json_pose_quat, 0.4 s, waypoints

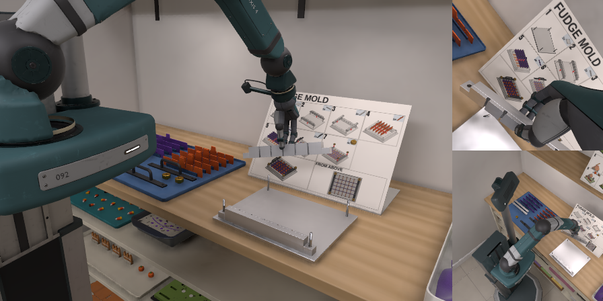R 243 587 1004, 9 -26 -96, 7 96 -26, 14, tips 16 33 124, 24 62 125, 6 62 125. Base. Camera 574 -302 1309, -48 82 -33, 86 50 0
{"arm": {"position": [0.243, 0.587, 1.004], "rotation": [0.051, 0.031, 0.990, -0.131], "gripper": 0.014, "thumb": [0.016, 0.033, 0.124], "index": [0.024, 0.062, 0.125], "middle": [0.006, 0.062, 0.125]}, "base": [0.000, 0.000, 0.000]}

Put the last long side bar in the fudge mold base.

{"arm": {"position": [0.298, 0.562, 1.010], "rotation": [0.104, 0.064, 0.992, -0.019], "gripper": 0.001, "thumb": [0.018, 0.056, 0.114], "index": [0.022, 0.049, 0.120], "middle": [0.005, 0.049, 0.119]}}
